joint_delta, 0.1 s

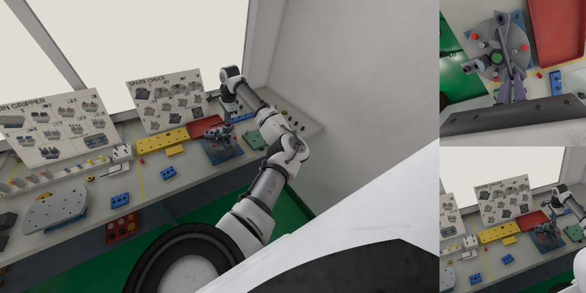R joints 70 85 -74 78 82 -105 -78, 748 -321 1006, 0 0 -100, 100 -9 0, 7. Torso joints 684. Base. Head -26 49. Camera 241 -34 1473, 60 -29 -75, -44 -90 0

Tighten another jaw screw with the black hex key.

R500501498499501501245493 B500500500
